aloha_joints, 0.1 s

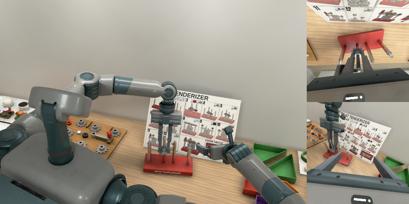R joints 99 77 -103 128 -112 31 -155, 608 -273 228, 65 53 -54, 63 -78 0, 128. L joints 90 9 -95 71 -68 87 -95, 606 -50 115, -31 -14 -94, 40 -92 0, 25. Torso joints 731. Base. Camera -460 -565 1169, 73 39 -57, 49 -87 2
[1.577, 0.149, -1.654, 1.244, -1.194, 1.519, -1.664, 0.20, 1.726, 1.337, -1.796, 2.236, -1.955, 0.534, -2.709, 1.00, 0.731, 0.000, 0.000, 0.000]

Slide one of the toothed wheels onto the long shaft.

[1.546, 0.147, -1.667, 1.241, -1.215, 1.494, -1.671, 0.00, 1.726, 1.337, -1.796, 2.236, -1.955, 0.534, -2.709, 1.00, 0.731, 0.000, 0.000, 0.000]
